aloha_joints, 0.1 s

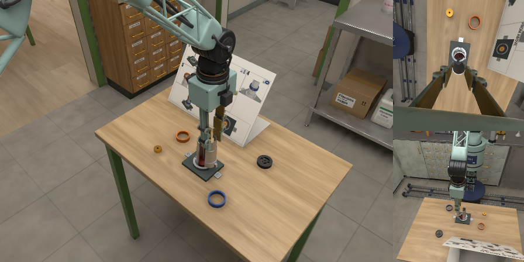R joints 0 48 85 -2 46 -89, 921 -16 164, 1 -3 -100, 100 0 1, 43. Torso joints 220. Camera 354 -473 897, 53 49 -69, 68 -73 0
[0.007, 0.837, 1.485, -0.040, 0.807, -1.552, 0.24, 0.220]

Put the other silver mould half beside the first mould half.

[-0.011, 0.838, 1.489, -0.024, 0.802, -1.546, 0.21, 0.221]
